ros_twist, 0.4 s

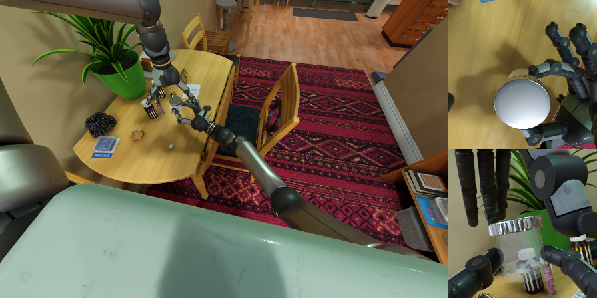R 557 309 141, 27 91 30, 96 -23 -15, 34, tips 0 -27 144, 23 77 145, 0 25 146, -23 78 145. L 557 317 181, 0 0 -100, 24 -97 0, 126, tips 0 73 145, 23 -103 129, 0 -73 147, -23 -101 130. Camera 121 17 606, 50 11 -86, 21 -98 0

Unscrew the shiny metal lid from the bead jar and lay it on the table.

right_twist: {linear: {x: 0.000, y: 0.000, z: 0.000}, angular: {x: 0.00, y: 0.00, z: 0.00}}
right_gripper: {position: 0.019}
right_thumb: {thumb_x: 0.000, thumb_y: 0.000, thumb_z: 0.000}
right_index: {index_x: 0.000, index_y: 0.000, index_z: 0.000}
right_middle: {middle_x: 0.000, middle_y: 0.000, middle_z: 0.000}
right_ring: {ring_x: 0.000, ring_y: 0.000, ring_z: 0.000}
left_twist: {linear: {x: 0.011, y: 0.004, z: 0.005}, angular: {x: 0.00, y: -0.01, z: -1.18}}
left_gripper: {position: 0.099}
left_thumb: {thumb_x: 0.000, thumb_y: -0.029, thumb_z: 0.000}
left_index: {index_x: 0.000, index_y: 0.000, index_z: 0.000}
left_middle: {middle_x: 0.000, middle_y: 0.036, middle_z: 0.000}
left_ring: {ring_x: 0.000, ring_y: 0.000, ring_z: 0.000}
